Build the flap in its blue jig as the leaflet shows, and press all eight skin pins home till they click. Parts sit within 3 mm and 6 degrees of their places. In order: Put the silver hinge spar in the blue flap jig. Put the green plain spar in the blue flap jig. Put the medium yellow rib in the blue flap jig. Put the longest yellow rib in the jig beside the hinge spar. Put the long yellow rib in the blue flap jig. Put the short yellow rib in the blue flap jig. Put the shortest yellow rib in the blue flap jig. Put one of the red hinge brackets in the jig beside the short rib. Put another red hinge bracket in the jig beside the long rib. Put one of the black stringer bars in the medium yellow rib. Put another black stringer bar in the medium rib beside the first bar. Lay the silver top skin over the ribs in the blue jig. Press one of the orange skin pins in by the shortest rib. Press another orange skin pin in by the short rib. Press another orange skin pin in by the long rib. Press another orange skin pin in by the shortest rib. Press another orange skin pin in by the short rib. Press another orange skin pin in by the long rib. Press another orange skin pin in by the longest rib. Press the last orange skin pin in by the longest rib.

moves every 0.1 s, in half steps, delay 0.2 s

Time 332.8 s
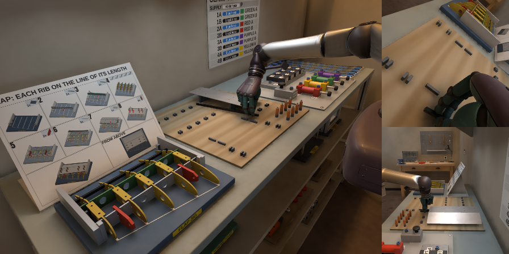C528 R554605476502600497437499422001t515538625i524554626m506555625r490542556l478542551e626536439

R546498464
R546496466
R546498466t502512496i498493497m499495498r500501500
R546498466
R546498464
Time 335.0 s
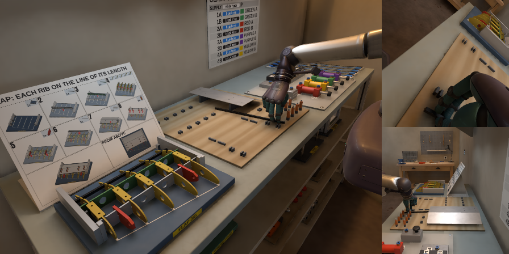C528 R574606460500600499437499422002t515538625i524554625m506555625r490543556l478542551e652535428

Rt500495500i500505500m500505500
Ri500506500m500505500r500499502l500499503
Rt501498499i500504500m500503500r500498506
Rr500498506l501498506
Rt500501500r500500502l501499503
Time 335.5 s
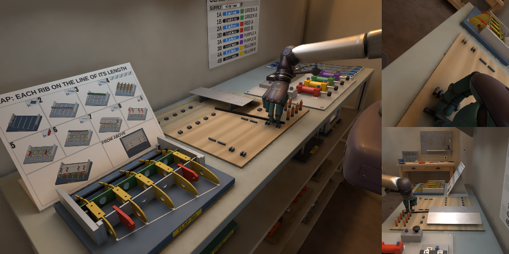C528 R574606460500600499437499422013t514532625i524560625m506561625r490542558l478541552e652535428

Rr500500502
Rr500500502l500500502
hold
Rr500500502
Rr500500502l500500502
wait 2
R502496498
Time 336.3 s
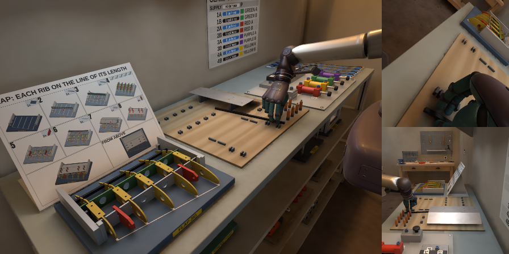C528 R574606460500600499437499422013t515533625i524561625m506561625r490541565l478539559e652535428

R502492498
R500484498
R498480498
R492478500
R484482503
R476488507
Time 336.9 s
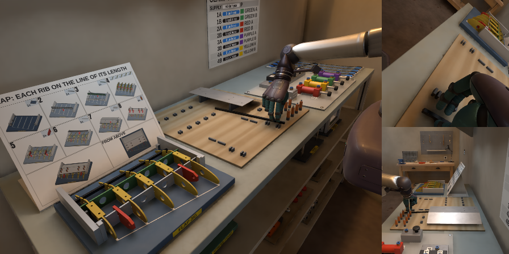C528 R574604461499600499437499422013t515533625i524561625m506561625r490541566l478539559e652534428

R469492514
R465496518
R461496524t500499500i500501500m500501500
R459496528e455510522
R456496532500498500500t500498500i500502500
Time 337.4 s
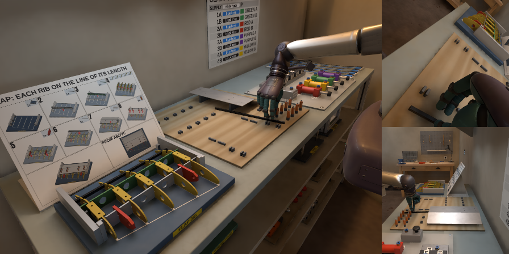C528 R569602463500600499437499422013t515533625i524561625m506561625r490541566l478539559e648533430

R454498534i500501500
R452500536i500501500m500501500
R454502534502498500500
R458502532
R469504526
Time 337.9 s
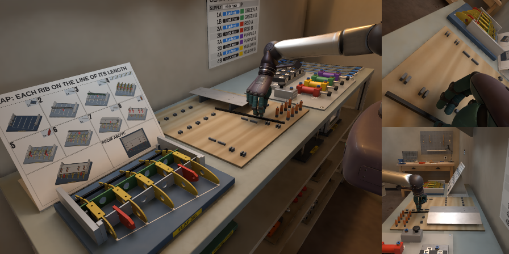C528 R560602470500600498438498422016t515531625i524563625m506562625r490541566l478539559e638534435

R479506517
R488506509
R492506504
hold
hold
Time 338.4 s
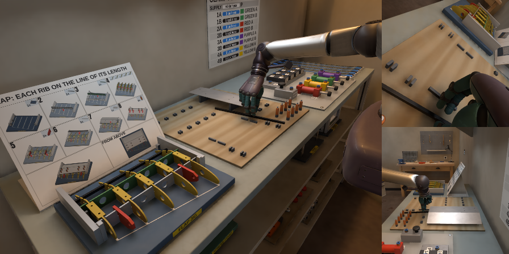C528 R555603475500600499438499421017t515531625i524563625m506563625r490541566l478539559e630535438

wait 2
R500502496502500498500
R500506496506500498500t501502500
R502510496t501506498i499498499m500498499r500500499l501500499
R502510498504500498500t500501500i499500500m501500500r500500501l501500500
R502508498i500499500m500499500
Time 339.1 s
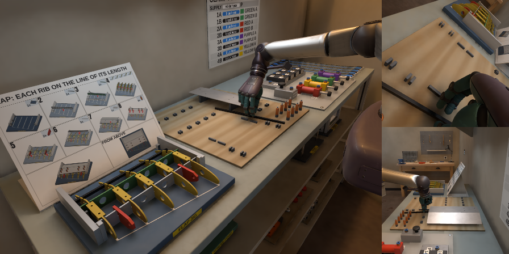C528 R555604475500600500438500421016t515531625i524563625m506563625r490541566l478539559e629535438

hold
hold
hold
hold
R500498496
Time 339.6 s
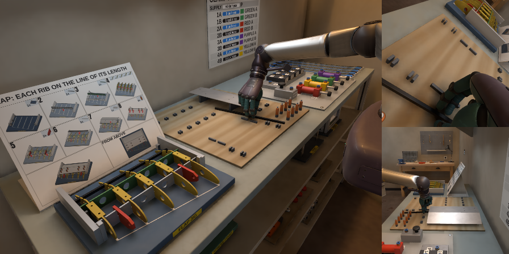C528 R555606475501600501439502421014t515532625i524561625m506562625r490541566l479539559e629536438

hold
R500498494
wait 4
R500500498
hold
hold
R500500498
hold
R500500498
hold
hold
Rt500506500i500497501m500496501
hold
Rt500506500i500495500m500495500
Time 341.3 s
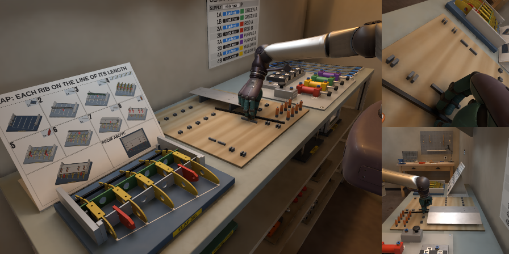C528 R555606475501600501439502421014t515532625i524561625m506561625r490541566l479539559e629536438

Rt500505499i500493499m500494499
Rt500501499i500493499m500494499
Rm500500499
R502500498t501507498i499499499m500498499r500500499
Rt501513497i499498499m500497499r500500497l500500498
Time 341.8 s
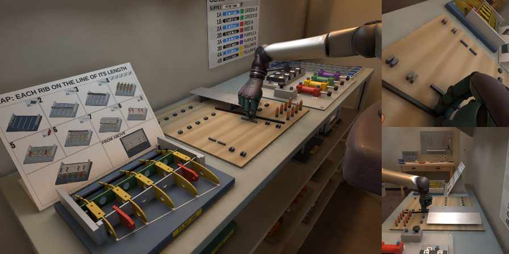C528 R555606475501600501439502421003t515536625i524554626m506555626r490541566l479539559e629536438

Rt501515496i499496498m500495498
Rt501513496i499495498r500500497l500500497
Rm499494497r500500497
Rr500500497l501501498
Rr500500497l501501498
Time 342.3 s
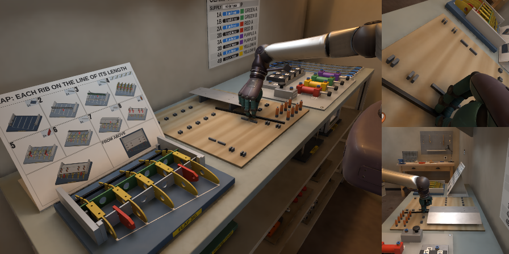C528 R555606475501600501438502421001t515539625i524555625m506556626r490541563l479539557e629536438

hold
Rm500494497r500501497l500500498
hold
Rr500501497l500500498
hold
R500496498
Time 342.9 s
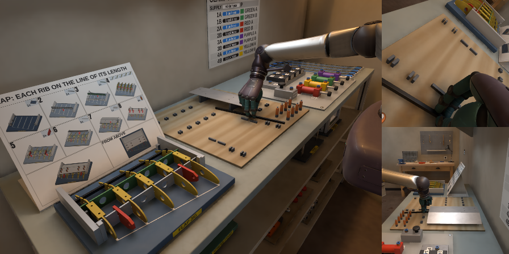C528 R555606475501600501439502421001t515539625i524555625m506556625r490541558l479540553e629536438

R500494496502500502500t502512496r500501499l500501499
R500490496
R502486496502500504500
R502484494502498504500
R502484494502498504500
R500484492
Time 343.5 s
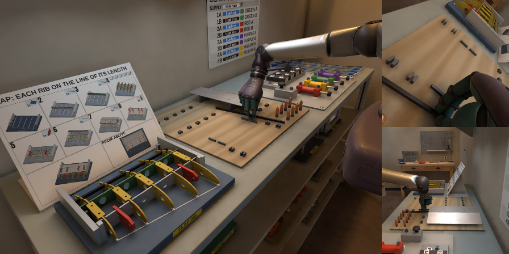C528 R555606474501600502439502421001t515539625i524555625m506556625r490542556l478541551e630535438

R500486494502498502500
R500488494502498502500
hold
hold
R500496498
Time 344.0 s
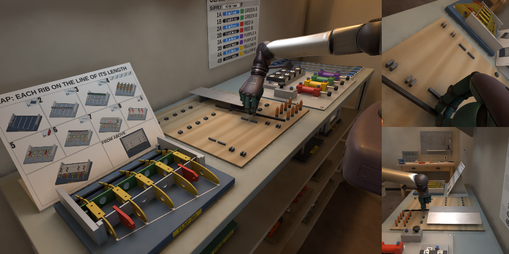C528 R555603474499600503439502420001t515539625i524555625m506556625r490542556l478541551e632534437

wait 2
R496496492
R491494484
R483492477
R476490469
R470482463500502500500
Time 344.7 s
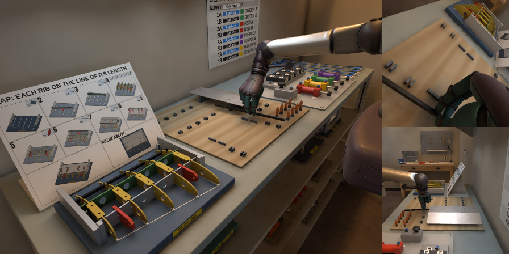C528 R554602473498600504440502420001t515539625i524555625m506556625r490542556l478541551e632533437

R466474458500506500500e506490498
R466460458500512500500
R466450458500516502500
R466444458500520502500
R466446458500522502500
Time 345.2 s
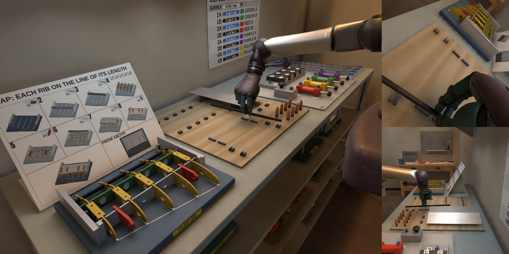C528 R549599467499600504438502422001t515539625i524555625m506556625r490542556l478541551e633531437

R464460458500526500500
R460476458500532500500e510478496
R456488456500536500500
R456494456500538502500
R456494456500538502500
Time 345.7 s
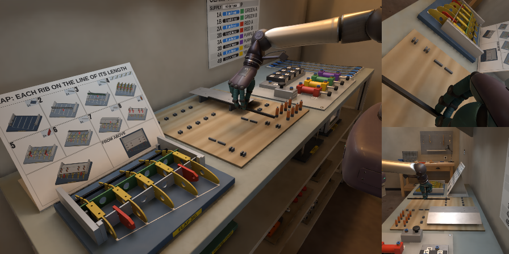C528 R542590459499600504426502432001t515539625i524555625m506556625r490542556l478541551e635525436

R458496456500540502500
R456496454500540502500
R456498454500540502500
R456498454500538502500e484456497
R456496454500538502500e476448497
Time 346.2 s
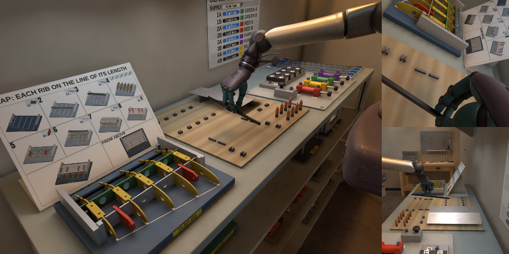C528 R533589451500600504411502454001t515539625i524555625m506556625r490542556l478541551e636519435

R456496454500538502500e468440496
R456494454500538502500e458428492
R456496456500538500500
R454496456500538500500
R456496458500540500500
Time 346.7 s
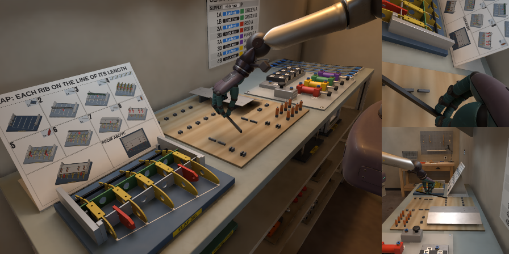C528 R524589443500600504402501478001t515539625i524555625m506556625r490542556l478541551e631508434

R456496456500540500500
R456496456500540500500
R456494456500538502500
R458494458500536502500
R462494460500534502500
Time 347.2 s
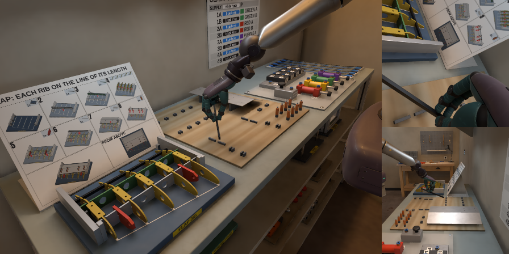C528 R515589435502600503400502504001t515539625i524555625m506556625r490542556l478541551e614487428

R464494464500534500500
R464492468500532502500t500511496i498494498
R465490472500532502500
R463490472502532502500
R460492468502536502500
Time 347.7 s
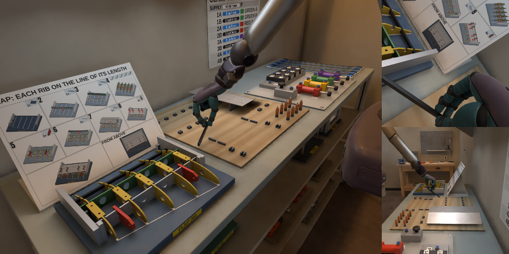C528 R507590427503600502404502527001t515539625i524555625m506556625r490542556l478541551e583466406

R456492464502538500500
R454492458502538500500
R446492451502532500500
R437496439502524500500
R429498431502516502500
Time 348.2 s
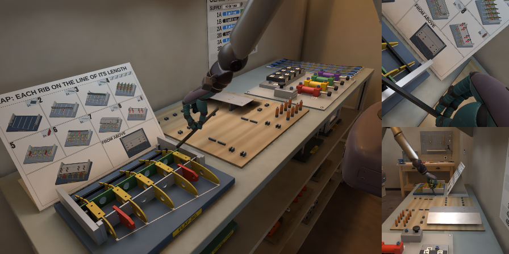C528 R499588421503600502413502549001t514539624i523555625m506556625r490542556l478541551e561462381

R424500428500512500500
R422500428500510500500
R420500428500510500500
R420500428500510500500
R420498424502508500500
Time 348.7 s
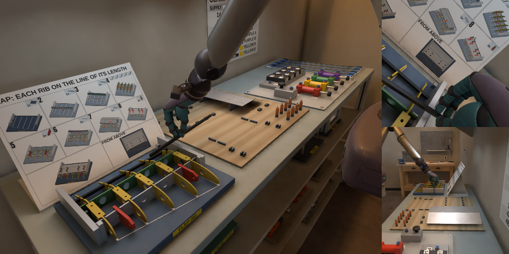C528 R485588409503600502420501560001t514539624i523555625m506556625r490542556l478541551e550465362

R422498426502508500500
R422496426502508500500
R422498426500510502500
R422500426500510502500
R428502429500508502500e472538461
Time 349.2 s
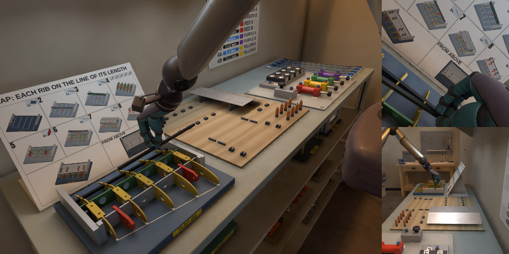C528 R469588395503600502423501564001t514539624i523555625m506556625r490542556l478541551e543472348

R435502435500506500500e474536469
R449504448500504500500
R460504458
R472504467
R481504475
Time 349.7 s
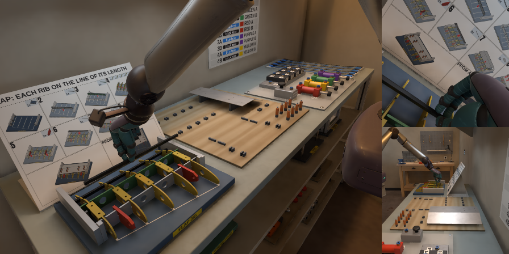C528 R454589382503600502427501568001t514539624i523555625m506556625r490542556l478541551e538478340

hold
R498500490
R500498496
hold
hold
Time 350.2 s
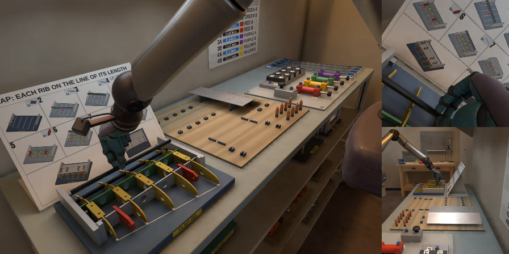C528 R450590377503600502427501569001t514539624i523555625m506556625r490542556l478541551e536481338

hold
hold
hold
R504498502
R506498504
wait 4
